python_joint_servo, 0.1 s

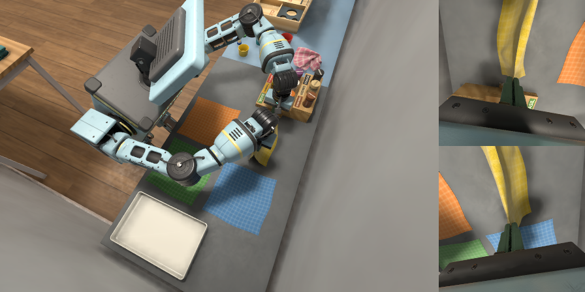R joints 128 -1 -83 64 92 -98 -26, 561 46 114, 0 0 -100, 100 3 0, 2. L joints -28 142 60 92 113 -79 -42, 557 240 114, 0 0 -100, -100 -3 0, 2. Torso joints 330. Base. Camera 646 -358 927, -25 37 -89, 87 49 -4
right.servo_j([2.229, -0.012, -1.455, 1.123, 1.604, -1.715, -0.457])
right.gripper.move(0.002)
left.servo_j([-0.485, 2.471, 1.044, 1.614, 1.973, -1.384, -0.741])
left.gripper.move(0.002)
torso.move(0.330)
base.move(0.000, 0.000, 0.000)

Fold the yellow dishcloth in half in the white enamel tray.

right.servo_j([2.260, -0.024, -1.430, 1.095, 1.620, -1.752, -0.468])
right.gripper.move(0.000)
left.servo_j([-0.452, 2.477, 1.057, 1.593, 2.002, -1.426, -0.755])
left.gripper.move(0.000)
